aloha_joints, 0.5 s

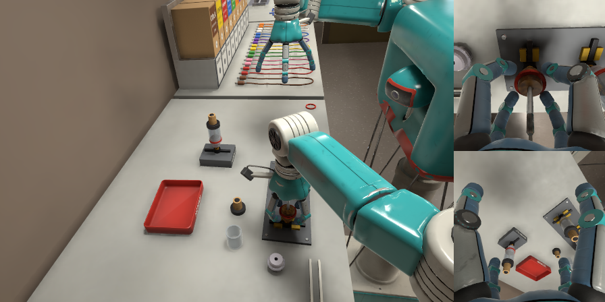R joints 93 29 -50 91 96 -114 -7, 416 -49 256, 0 0 -100, 0 100 0, 126, tips 0 -73 123, 72 0 123, 0 72 123, -72 0 123. L joints 62 69 -60 118 -95 88 13, 403 287 60, 0 0 -100, 67 -74 0, 45, tips 0 29 123, 29 0 123, 0 -29 123, -29 0 123. Torso joints 457. Base. Camera 425 689 564, 19 -76 -63, -98 -16 -10
[1.086, 1.203, -1.056, 2.052, -1.649, 1.540, 0.224, 0.35, 0.000, 0.029, 0.123, 0.029, 0.000, 0.123, 0.000, -0.029, 0.123, -0.029, 0.000, 0.123, 1.618, 0.503, -0.867, 1.589, 1.672, -1.982, -0.123, 1.00, 0.000, -0.073, 0.123, 0.072, 0.000, 0.123, 0.000, 0.072, 0.123, -0.072, 0.000, 0.123, 0.457, 0.000, 0.000, 0.000]

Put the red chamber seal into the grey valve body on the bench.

[1.087, 1.203, -1.056, 2.052, -1.649, 1.540, 0.224, 0.17, 0.000, 0.025, 0.122, 0.024, 0.000, 0.122, 0.000, -0.024, 0.122, -0.023, 0.000, 0.122, 1.618, 0.502, -0.867, 1.588, 1.672, -1.982, -0.123, 1.00, 0.000, -0.073, 0.123, 0.072, 0.000, 0.123, 0.000, 0.072, 0.123, -0.072, 0.000, 0.123, 0.457, 0.000, 0.000, 0.000]
